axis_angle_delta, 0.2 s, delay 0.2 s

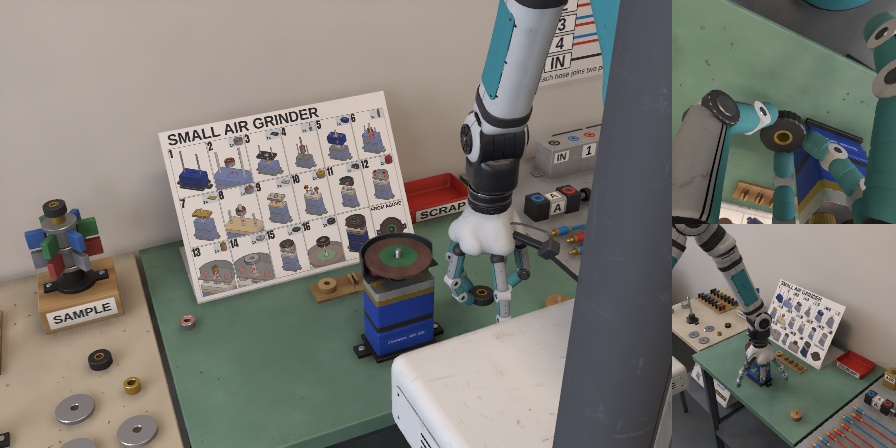R 456 -75 113, -1 1 -100, 52 85 1, 31, tips 0 -22 146, 89 -29 145, 13 20 146, -15 21 146, -89 -29 145. Base. Camera -272 417 775, 80 -29 -53, -37 -93 -5

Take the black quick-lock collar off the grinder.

position: -0.4 -0.6 -8.2; rotation: -0.80 -0.58 -0.17 0.4; gripper: 1.6; thumb: 0.0 3.0 -2.0; index: 0.1 0.0 0.0; middle: -1.5 -2.1 -1.5; ring: 1.6 -2.5 -1.8; little: 0.1 0.0 0.0
base: 0.0 0.0 0.0
